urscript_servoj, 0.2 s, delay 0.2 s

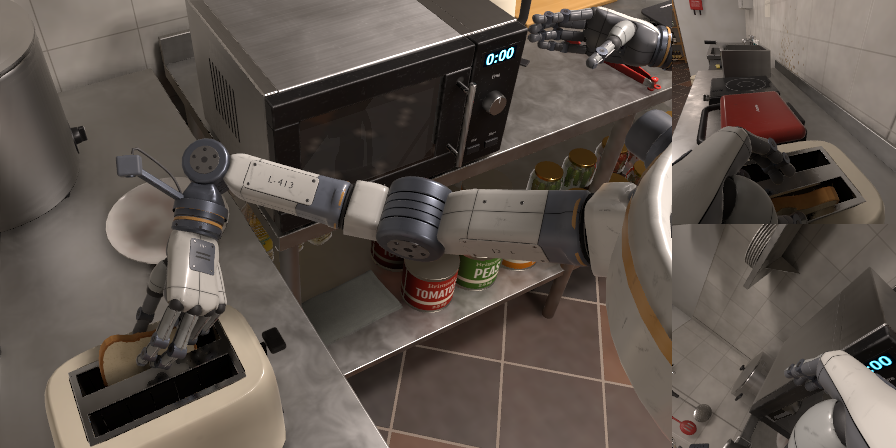R joints 12 17 2 124 -105 57 -125, 434 -41 369, 1 100 -1, 100 -1 3, 96, tips 15 -12 123, 21 106 124, 4 106 125, -13 107 122, -28 104 102. L joints 59 28 40 37 -83 -98 135, 331 646 216, -11 66 -74, 99 -2 -16, 35, tips 15 -22 125, 24 -71 126, 7 -72 125, -10 -40 66, -21 -39 59. Torso joints 730. Camera -160 664 872, 61 -34 -72, -48 -88 1
servoj([0.2075, 0.3033, 0.0336, 2.1671, -1.8300, 0.9954, -2.1859]) # right
rq_move(0) # right
set_thumb([0.015, -0.012, 0.123]) # right
set_index([0.021, 0.106, 0.124]) # right
set_middle([0.004, 0.106, 0.125]) # right
set_ring([-0.013, 0.107, 0.122]) # right
set_little([-0.028, 0.104, 0.102]) # right
servoj([1.0259, 0.4827, 0.7036, 0.6425, -1.4409, -1.7134, 2.3643]) # left
rq_move(163) # left
set_thumb([0.015, -0.022, 0.125]) # left
set_index([0.024, -0.071, 0.126]) # left
set_middle([0.007, -0.072, 0.125]) # left
set_ring([-0.010, -0.040, 0.066]) # left
set_little([-0.021, -0.039, 0.059]) # left
set_torso([0.730])

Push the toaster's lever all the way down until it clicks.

servoj([1.0292, 0.4785, 0.6970, 0.6740, -1.4445, -1.7245, 2.3342]) # left
rq_move(162) # left
set_thumb([0.015, -0.022, 0.124]) # left
set_middle([0.007, -0.072, 0.126]) # left
